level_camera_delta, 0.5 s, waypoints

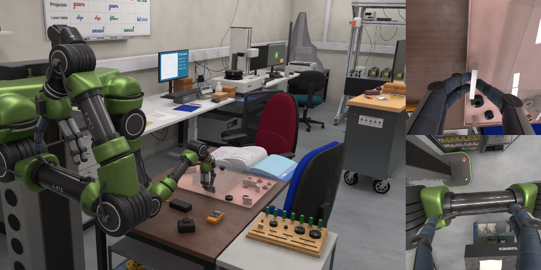R -343 325 883, 0 100 0, 88 0 -48, 126, tips 0 -75 146, 12 74 147, -12 74 147. L 58 788 1714, 14 99 2, 52 -9 85, 3, tips 0 10 144, 12 -10 146, -12 -10 146. Base. Camera 1586, 1 29 96, 100 -3 0

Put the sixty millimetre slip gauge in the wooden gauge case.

R500500500500500500500 L518462495498500500497t500481490i500517492m500516492 B500500500
